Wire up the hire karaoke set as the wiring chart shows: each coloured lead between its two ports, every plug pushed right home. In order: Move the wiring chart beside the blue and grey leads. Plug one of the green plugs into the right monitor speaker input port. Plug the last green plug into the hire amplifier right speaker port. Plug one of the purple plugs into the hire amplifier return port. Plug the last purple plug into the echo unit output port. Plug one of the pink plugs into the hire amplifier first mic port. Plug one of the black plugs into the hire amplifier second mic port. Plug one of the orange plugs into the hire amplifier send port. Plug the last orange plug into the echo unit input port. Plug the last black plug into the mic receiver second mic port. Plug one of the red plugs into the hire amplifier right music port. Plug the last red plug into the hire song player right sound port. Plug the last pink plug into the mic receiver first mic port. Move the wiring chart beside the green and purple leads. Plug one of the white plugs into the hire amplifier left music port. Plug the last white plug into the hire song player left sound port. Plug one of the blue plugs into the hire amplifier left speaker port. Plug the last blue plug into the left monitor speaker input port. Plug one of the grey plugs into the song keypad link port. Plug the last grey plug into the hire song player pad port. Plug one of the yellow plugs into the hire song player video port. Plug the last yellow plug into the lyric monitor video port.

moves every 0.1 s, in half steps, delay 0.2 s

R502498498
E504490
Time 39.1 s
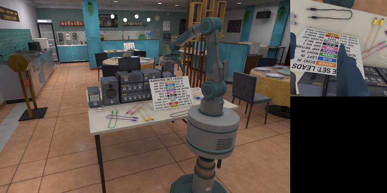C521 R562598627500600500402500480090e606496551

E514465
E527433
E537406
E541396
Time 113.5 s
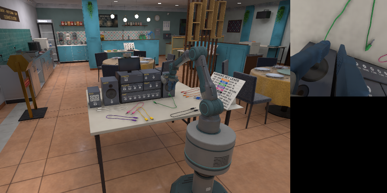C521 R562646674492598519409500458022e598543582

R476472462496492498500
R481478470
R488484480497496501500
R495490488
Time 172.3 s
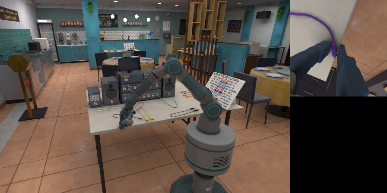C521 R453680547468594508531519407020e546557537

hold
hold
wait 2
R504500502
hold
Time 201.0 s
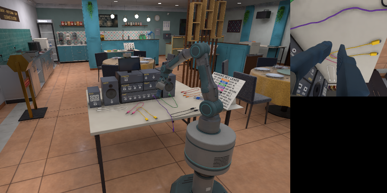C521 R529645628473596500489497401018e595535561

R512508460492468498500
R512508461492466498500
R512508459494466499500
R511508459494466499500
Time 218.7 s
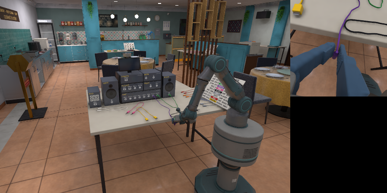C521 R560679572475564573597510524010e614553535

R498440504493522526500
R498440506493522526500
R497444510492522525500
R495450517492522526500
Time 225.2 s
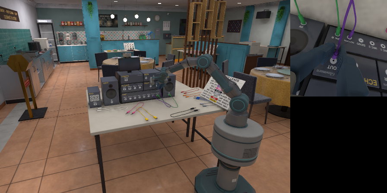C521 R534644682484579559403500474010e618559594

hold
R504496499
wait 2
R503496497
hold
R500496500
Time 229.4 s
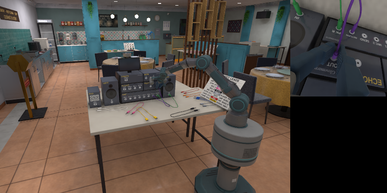C521 R532644688481577562404500471019e617561596

hold
hold
hold
hold
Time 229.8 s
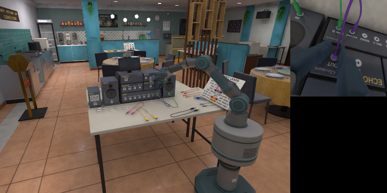C521 R532644688482577562404500471018e617561596

R504496495
R503492490
R505484483
R509476476
R509478476
R507488485
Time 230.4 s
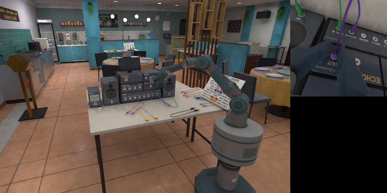C521 R532642686482577562404500471018e617560595

hold
hold
hold
R505484485
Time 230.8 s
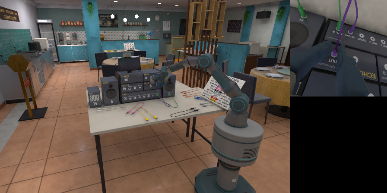C521 R533640684482577562404500471018e619558593

R509470469
R515460457500496500500
R520458454496492499500
R522464457492486498500
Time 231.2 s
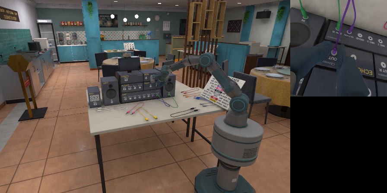C521 R534637680482576562404500471018e620556591

R523474461491482497500
R523484468489478494500
R523488470488474493500
R523490473485472493500
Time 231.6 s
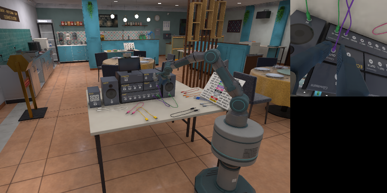C521 R538631671476580556408500461018e627548586

R524488476487472495500
R524490475487472495500
R523488472487472494500
R523490472486472492500
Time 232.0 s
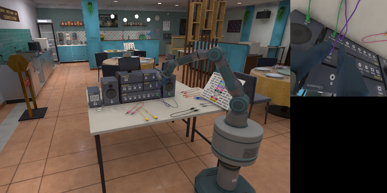C521 R543629666470585543418500443018e634544585

R521490471486472492500
R522490472487472494500
R522490471487472493500
R522488474489474494500
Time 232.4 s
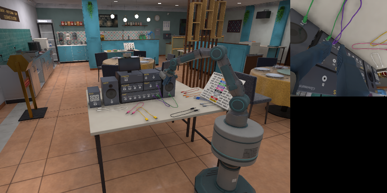C521 R547628661468590528431498428018e638542585

R520490478490478495500
R518492484492484496500
R513496488493488498500
hold
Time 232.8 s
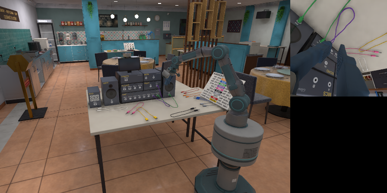C521 R551626656467593516445495417018e641541585

hold
hold
B500501500
B499506500
B498513500
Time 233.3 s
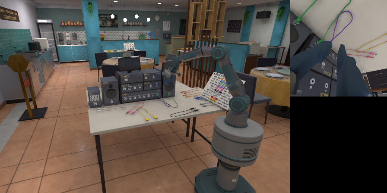C521 R552626655467594512448493415018e641541585

B498521500
B497528500
R502498499 B496534500
B495540500
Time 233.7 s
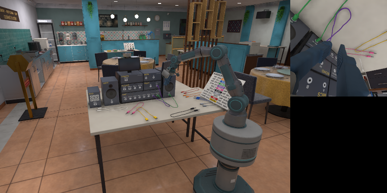C521 R547626653467594512448493415018e637541584

B495546500
B494552500
B494557501
B493562501
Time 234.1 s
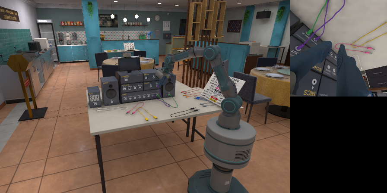C521 R532626648467594512448493415018e621541579

B493565500
B492568500
B492571500
B492574500
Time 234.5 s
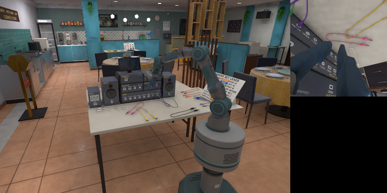C521 R507626640467594512448493415018e597541571

B491575500
B491575501
B491574501
B492573500
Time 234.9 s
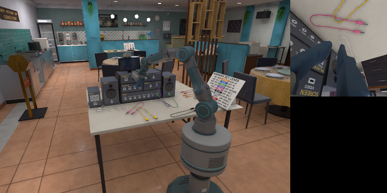C521 R478626631467594512448493415018e567541561

B492572500
B492570500
B492567500
B493564500
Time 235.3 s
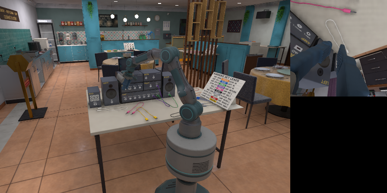C521 R448626621467594512448493415018e538541551

B493560501
B494554501
B494549500
B495543500
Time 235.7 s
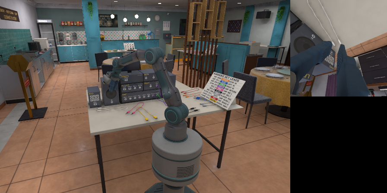C521 R422626612467594512448493415018e512541543

B496537500
B497531500
B497524500
B498517500
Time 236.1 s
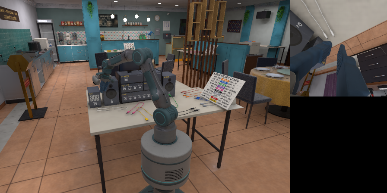C521 R404626606467594512448493415018e494541537

B499510500
hold
hold
hold
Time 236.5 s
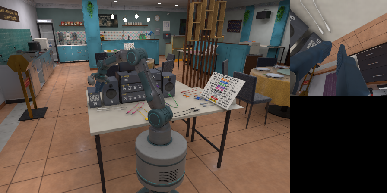C521 R397626603467594512448493415018e487541534

hold
R501506502499494498506
R502516506497486495500
R500528512495478492500
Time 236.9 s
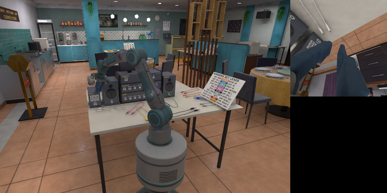C521 R397626603467594512448493415018e487541534

R501536513494474490496
R501538515493472490500
R501538517493470490500
R501540519494470490500
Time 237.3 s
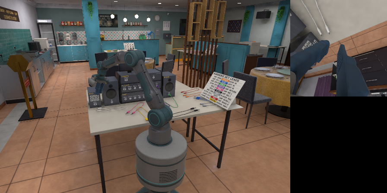C521 R396632606471596505460493409019e482545540

R501542515494470489500
R500542515495472491500
R500540516494472491500
R501540518494472489500
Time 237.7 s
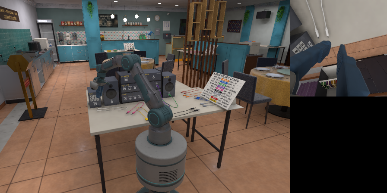C521 R396641610479598494480490402020e475553549

R500540518494470489500
R499542516495474490500
R501544516494478492500
R498550516496484494500
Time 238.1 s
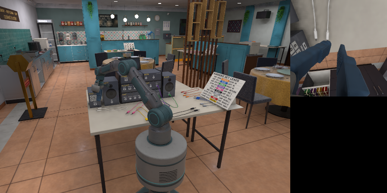C521 R396650614488598486501486401020e468564557

R497554514498488496500
R497554510
R499550508
R497538506
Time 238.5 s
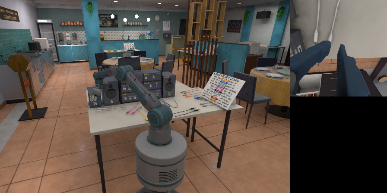C521 R395661617495598482513483402020e463575563

R498526504
R500510502
hold
hold
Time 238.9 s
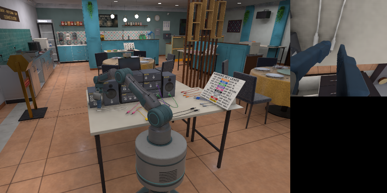C521 R394670619496598482513482402020e461580565

hold
R502502496
R502510496
R505516494
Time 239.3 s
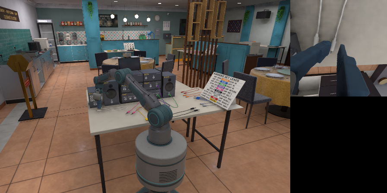C521 R394670619495598482513483402020e461580565

R507520495
R504520496500502500500
R502518498
R502514498
